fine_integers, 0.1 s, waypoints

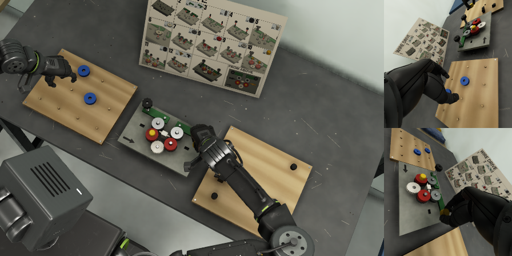R 476 -148 122, 1 1 -100, 71 71 2, 6, tips 14 26 104, 14 52 105, 6 38 53, -8 36 47, -18 35 43. L 449 277 147, 0 0 -100, -71 70 0, 28, tips 12 -12 104, 12 -67 105, 5 -37 62, -8 -34 55, -18 -33 50. Base. Camera 34 -251 1396, 35 10 -93, 46 -89 8
47623,-14798,12200,12014,28925,221,605,1376,2623,10417,1381,5202,10485,569,3776,5300,-826,3568,4662,-1804,3505,4251,44881,27660,14746,12100,-28967,39,2762,1241,-1154,10440,1248,-6700,10542,522,-3652,6222,-826,-3389,5525,-1794,-3285,4990,0,0,0

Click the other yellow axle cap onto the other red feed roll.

46497,-8801,11530,11989,28939,327,0,1483,3690,10114,1404,4302,10198,567,3726,5370,-847,3505,4729,-1772,3506,4250,44866,27612,14757,12007,-29023,-12,2812,1244,-1136,10440,1252,-6683,10542,523,-3653,6232,-836,-3457,5356,-1736,-3292,4927,22,-11,-2
